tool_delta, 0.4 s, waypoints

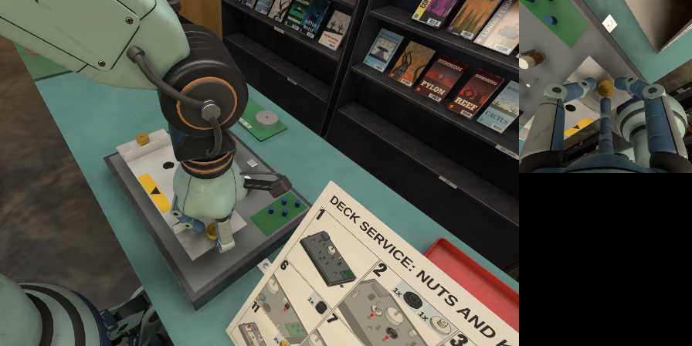R -46 383 223, 0 100 0, -56 0 -83, 32, tips 0 -24 147, 21 12 146, -20 12 146. Base. Camera 1295, 5 75 66, 100 -6 0

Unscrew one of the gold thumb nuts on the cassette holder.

R500500502500500499498t500503500i498499500m502499500 B499500500
